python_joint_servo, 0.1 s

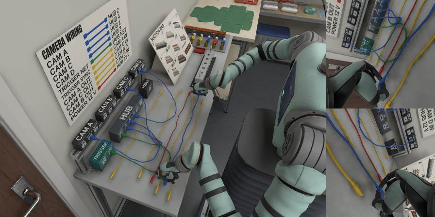R joints 31 54 -58 120 40 -101 90, 410 -251 23, 2 -36 -93, 100 7 0, 5, tips 14 26 90, 16 52 91, 5 36 58. L joints 5 37 -30 125 29 -111 74, 369 278 24, -3 36 -93, -100 -9 0, 3, tips 15 -28 90, 16 -49 91, 6 -37 58. Torso joints 329. Base. Camera 217 635 829, 29 -63 -72, -91 -42 0
right.servo_j([0.534, 0.936, -1.012, 2.088, 0.699, -1.769, 1.570])
right.gripper.move(0.005)
right.move_thumb(0.014, 0.026, 0.090)
right.move_index(0.016, 0.052, 0.091)
right.move_middle(0.005, 0.036, 0.058)
left.servo_j([0.089, 0.649, -0.528, 2.178, 0.513, -1.930, 1.290])
left.gripper.move(0.003)
left.move_thumb(0.015, -0.028, 0.090)
left.move_index(0.016, -0.049, 0.091)
left.move_middle(0.006, -0.037, 0.058)
torso.move(0.329)
base.move(0.000, 0.000, 0.000)

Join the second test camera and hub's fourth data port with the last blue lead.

right.servo_j([0.547, 0.951, -0.987, 2.128, 0.756, -1.820, 1.579])
right.gripper.move(0.000)
right.move_thumb(0.015, 0.031, 0.087)
right.move_index(0.016, 0.046, 0.089)
right.move_middle(0.005, 0.036, 0.056)
left.servo_j([0.096, 0.631, -0.490, 2.215, 0.560, -1.999, 1.281])
left.gripper.move(0.000)
left.move_thumb(0.016, -0.035, 0.087)
left.move_index(0.017, -0.042, 0.088)
left.move_middle(0.006, -0.037, 0.056)
